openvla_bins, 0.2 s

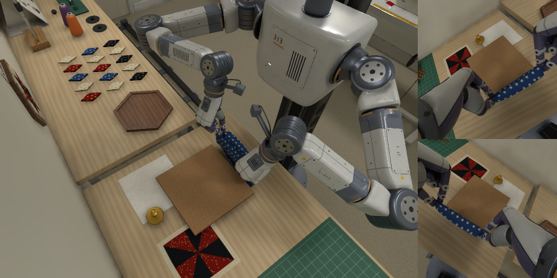R 40 -27 903, 41 49 76, -69 72 -9, 0, tips 14 40 125, 17 52 126, 6 45 63, -10 43 56, -22 41 51. L 121 83 831, 17 22 96, 82 -57 -1, 1, tips 14 -27 124, 20 -40 122, 6 -45 62, -10 -43 56, -22 -42 51. Base. Camera 859, 0 -58 -81

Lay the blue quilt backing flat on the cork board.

121 133 125 128 127 126 0 128 128 128 128 128 128 128 128 128 128 128 128 128 128 128 121 132 124 128 127 127 0 128 128 128 128 128 128 128 128 128 128 128 128 128 128 128 128 128 128
